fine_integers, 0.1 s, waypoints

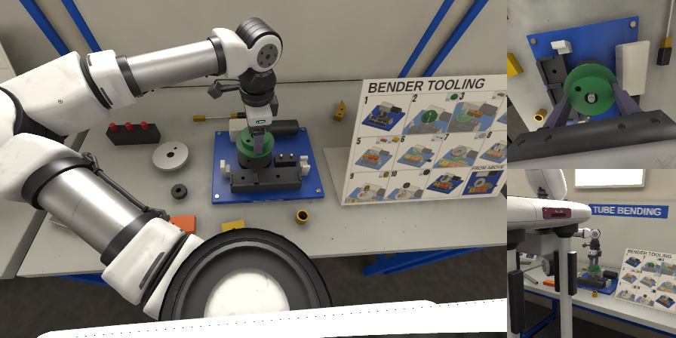R 609 -36 111, 1 1 -100, 100 8 1, 72. Base. Head -4 56. Camera 241 -5 514, 56 -4 -83, -7 -100 0
60909,-3570,11091,21335,23015,202,7154,0,0,0,-692,9786

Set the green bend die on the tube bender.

60881,-3554,7612,21430,22975,163,5800,31,-26,-5,-755,9704
